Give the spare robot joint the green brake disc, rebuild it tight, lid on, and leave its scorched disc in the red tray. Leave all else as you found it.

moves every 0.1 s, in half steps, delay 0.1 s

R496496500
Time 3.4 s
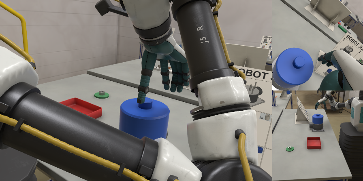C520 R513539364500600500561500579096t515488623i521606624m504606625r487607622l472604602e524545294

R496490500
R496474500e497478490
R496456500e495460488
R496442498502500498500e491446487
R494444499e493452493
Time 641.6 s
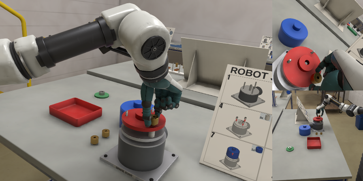C520 R514558369499600499555502584018t515524624i515570625m507543573r490540565l478539558e425524337

R494498499500574498500
R494496501502580500500
R496496500502582500500
R498496502500584500500
R498496500500584498500
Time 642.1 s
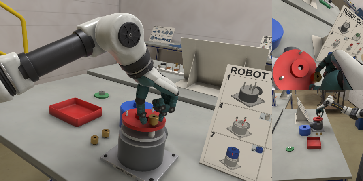C520 R514558368499600499592501539018t515524624i515570625m507544574r490540566l479539559e421533330

R498498502500584498500
R498498500498582500500
R496496502498580500500
R494494503498554500500
R494496501498524500500
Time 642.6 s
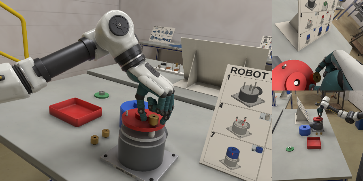C520 R515558368500600500595500469018t515524624i515570625m507544574r490540566l479539559e420538348

hold
hold
hold
Rt500505500i500495500
hold
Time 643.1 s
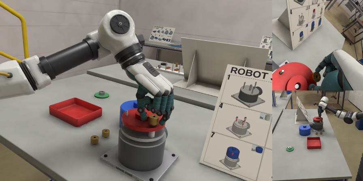C520 R515558368499600499591500459018t515524624i515570625m507544574r490540566l479539559e420537352

Rt500505500i500495500
Rt500501499
Rt500504499i501493498m500500499r500500499l500500499
Rt501508498i502490497m500500497r500500497l500500497
Rt500505499i501492498l501500497
Rt500506499i501492498m500500497r500500497
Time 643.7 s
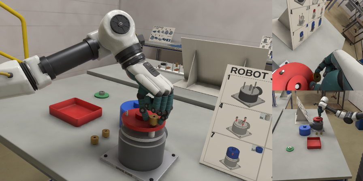C520 R515558368499600499591500459010t516530624i515565625m507544573r490540565l479539558e420537352

Rt500504499i501494498m500500497r500500497l501501498
Rt500503499i501495499m500500497l500500498
R496496500500486500500m500500497r500500497l500500498
R496496500500456500500m500500497r500501497l500500498
R496496498502430500500m500500497r500501498
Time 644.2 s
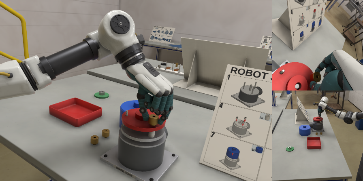C520 R515558368499600499592500462010t516530624i515566625m507544568r490540560l479540555e420537351

R496496498502418500500r500501499l500501499
R496496498502418502500t500504499i501492498r500501499l500501499
R496494500500418502500t500506499i501491498m500501498
R494494503500418502500t500507498i501490497r500501498l500501499
R494496501502416500500t501508498i502488497l500501499
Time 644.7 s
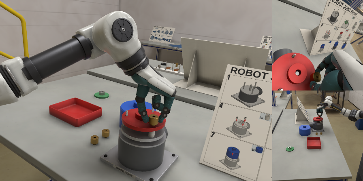C520 R514558368499600498597501526010t516530624i515566625m507544565r490542558l478541552e420535333

R494496501502418500500t501510497i502487496m500500499r500501498
R496496498502422500500i502487496l500500499
R496496500502432502500
R494496501502458502500t501510497
R494496503500482500500t500510497i502489497
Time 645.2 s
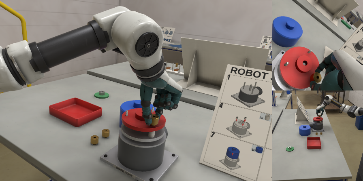C520 R514558369500600499560501580009t516530623i515564625m507545563r490543556l478542551e425525335

hold
R494494499t501511497i502489497
Ri502490497
Rt500506499i501494499
Rt500503499i500497499
Rt500499500i499500500
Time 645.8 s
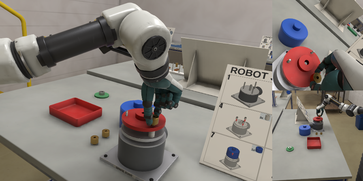C520 R514558369499600498553502585011t516529624i515564625m507545563r490543556l478542551e426523338

Rt500498500i500502500
Rt500497500i500503500
hold
Rm500500501
Rt500498500i500501500m500499505r500497503l500499501
Ri500502500m499500506r500498506l501498505
Rm499500506r500499505l501499504
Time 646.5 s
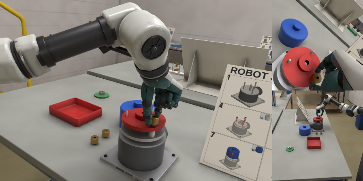C520 R514558369499600498553502585016t515526624i515568625m507545565r490542556l478541551e426523338

Rm500499505r500500503l501499503
R496496498500522500500m500499504r500500502l501498503
R494496499500550500500t500499500m500499503r500500502
R494498499500570498500m500500502r500500502
R494498501500578498500r500500502l500500501
